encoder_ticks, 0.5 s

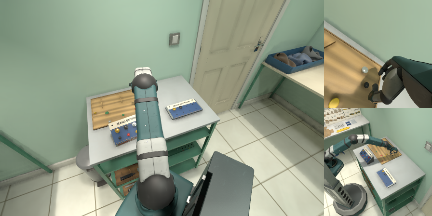R joints 51 60 63 21 0, 538 -570 48, 0 1 -100, 63 -78 -1, 18, tips 17 24 106, 17 69 107, 6 44 74. Torso joints 655. Base. Head -60 46. Camera -20 103 748, 35 -60 -72, -87 -50 0
2631,2730,2760,2286,2049,18,17,24,106,17,69,107,6,44,74,655,0,0,2048,1364,2570

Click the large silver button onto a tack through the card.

2604,2816,2641,2315,2051,18,17,24,106,17,69,107,6,43,73,655,0,0,2048,1365,2570
